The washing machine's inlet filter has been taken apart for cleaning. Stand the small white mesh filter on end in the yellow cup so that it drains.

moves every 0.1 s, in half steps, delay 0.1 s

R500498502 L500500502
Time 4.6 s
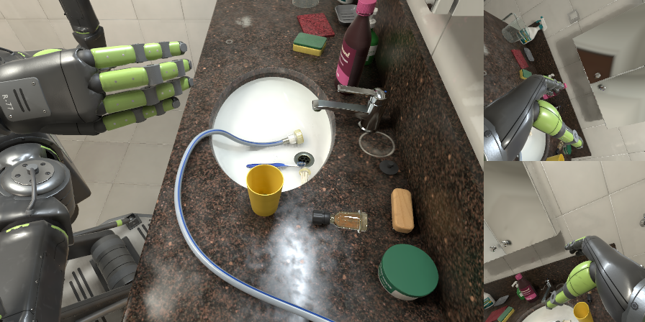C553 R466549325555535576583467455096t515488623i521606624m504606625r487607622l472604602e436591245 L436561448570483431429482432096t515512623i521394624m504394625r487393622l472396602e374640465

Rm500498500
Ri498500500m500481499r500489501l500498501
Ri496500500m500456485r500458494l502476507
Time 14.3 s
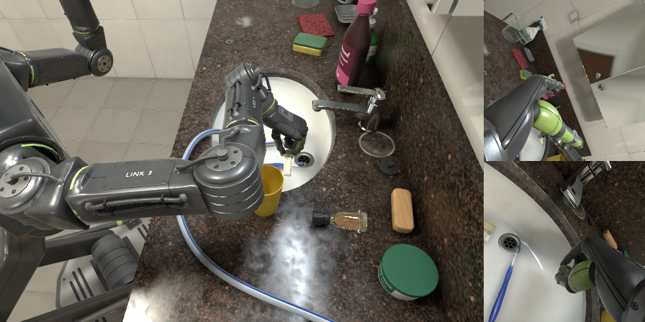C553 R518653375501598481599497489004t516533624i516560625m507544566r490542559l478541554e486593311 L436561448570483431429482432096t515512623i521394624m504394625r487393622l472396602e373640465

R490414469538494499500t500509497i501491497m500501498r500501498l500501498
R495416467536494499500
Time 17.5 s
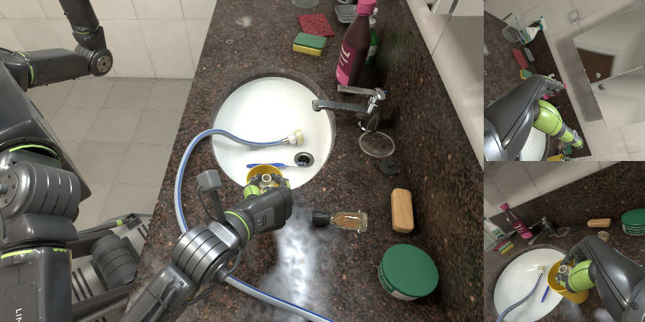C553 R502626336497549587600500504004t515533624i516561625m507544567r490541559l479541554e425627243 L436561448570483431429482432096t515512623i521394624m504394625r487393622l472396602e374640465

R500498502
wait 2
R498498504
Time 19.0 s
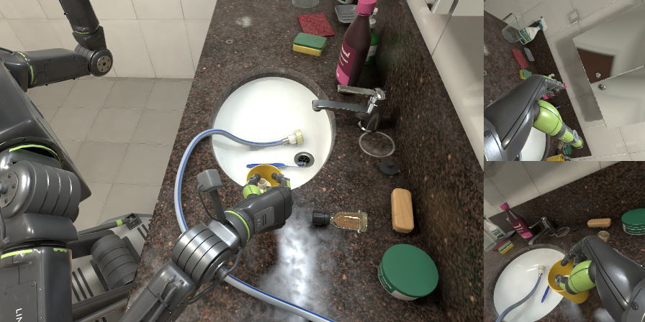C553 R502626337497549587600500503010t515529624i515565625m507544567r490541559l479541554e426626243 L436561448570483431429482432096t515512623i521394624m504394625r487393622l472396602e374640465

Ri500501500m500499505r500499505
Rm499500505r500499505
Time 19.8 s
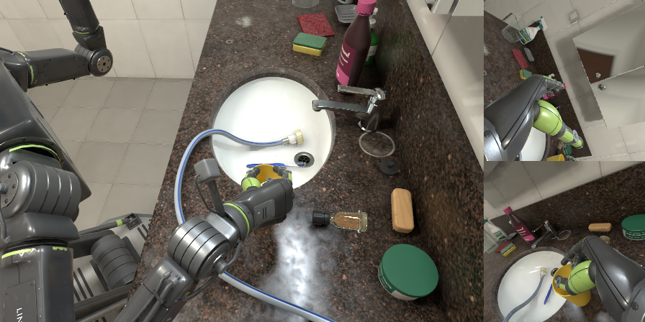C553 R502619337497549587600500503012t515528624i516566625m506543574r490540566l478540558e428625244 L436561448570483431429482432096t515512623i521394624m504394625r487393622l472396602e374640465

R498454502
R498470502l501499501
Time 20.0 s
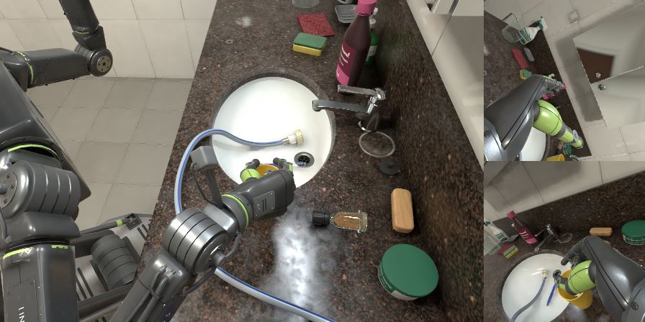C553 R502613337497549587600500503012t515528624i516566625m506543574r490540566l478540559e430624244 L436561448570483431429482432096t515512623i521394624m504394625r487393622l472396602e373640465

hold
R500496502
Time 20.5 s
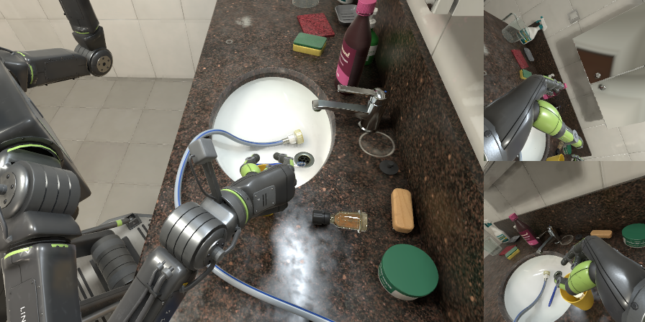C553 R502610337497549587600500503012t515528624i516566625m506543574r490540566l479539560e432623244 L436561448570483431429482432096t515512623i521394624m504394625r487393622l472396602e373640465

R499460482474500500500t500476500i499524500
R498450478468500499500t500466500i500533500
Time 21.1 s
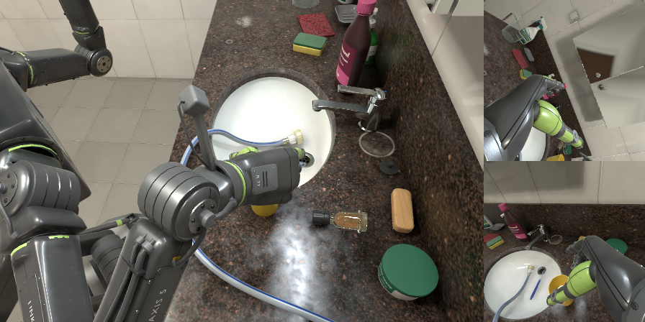C553 R502599329498572569600500503067t515491624i515602625m506543574r490540566l479539560e443614247 L436561448570483431429482432096t515512623i521394624m504394625r487393622l472396602e373640465

R499462482472498500500
R499476490484498499500
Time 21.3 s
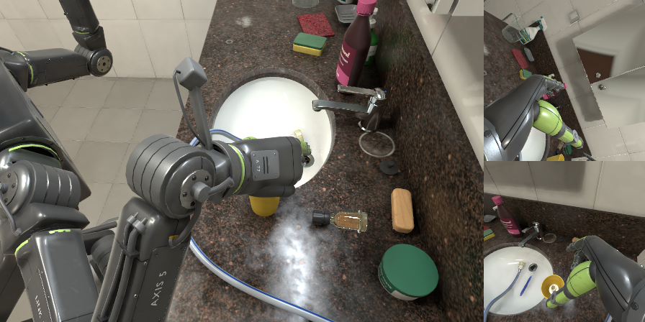C553 R502594326498580560600500503072t515488623i515606624m506543574r490540566l479539560e449610250 L436561448570483431429482432096t515512623i521394624m504394625r487393622l472396602e373640465

R498490500494500500500
hold
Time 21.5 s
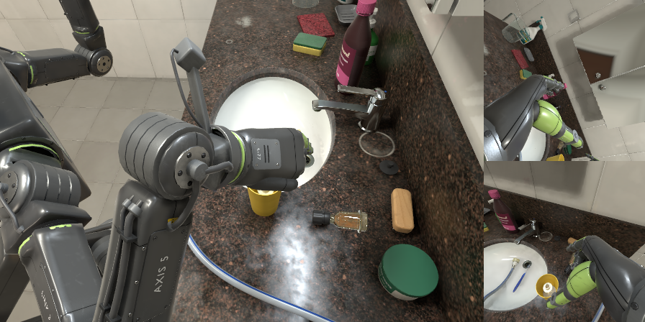C553 R502592325498584554600500504072t515488623i515606624m506543574r490540566l479539560e452607252 L436561448570483431429482432096t515512623i521394624m504394625r487393622l472396602e373640465

hold
hold
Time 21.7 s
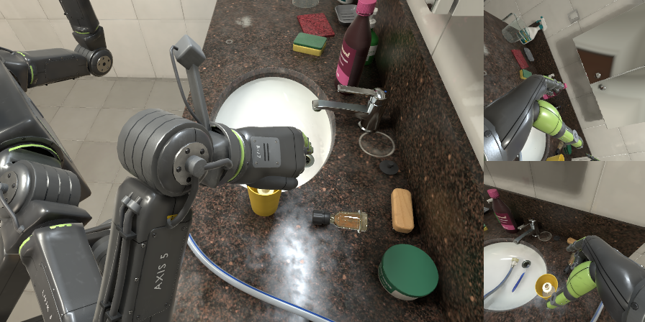C553 R502591325498584554600500504072t515488623i515605624m506543574r490540566l479539560e453607252 L436561448570483431429482432096t515512623i521394624m504394625r487393622l472396602e373640465

hold
hold
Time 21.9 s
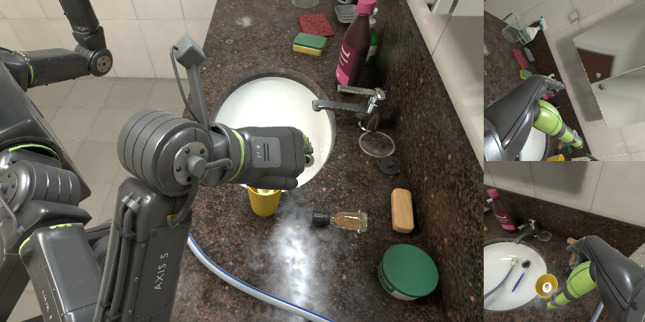C553 R502591325498584554600500503072t515488623i515605624m506543574r490540566l479539560e453607252 L436561448570483431429482432096t515512623i521394624m504394625r487393622l472396602e373640465

R498498500
hold
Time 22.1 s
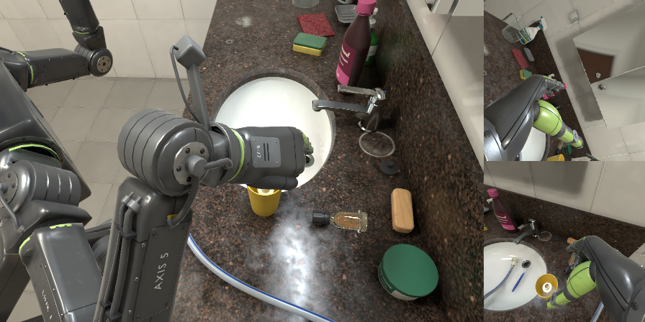C553 R502591325498584554600500504072t515488623i515605624m506543574r490540566l479539560e453607252 L436561448570483431429482432096t515512623i521394624m504394625r487393622l472396602e373640465

hold
R498498502
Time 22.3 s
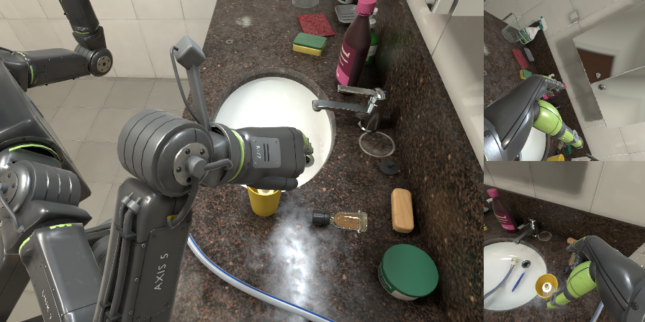C553 R502591324498584554600500504072t515488623i515605624m506543574r490540566l479539560e453607252 L436561448570483431429482432096t515512623i521394624m504394625r487393622l472396602e373640465

done
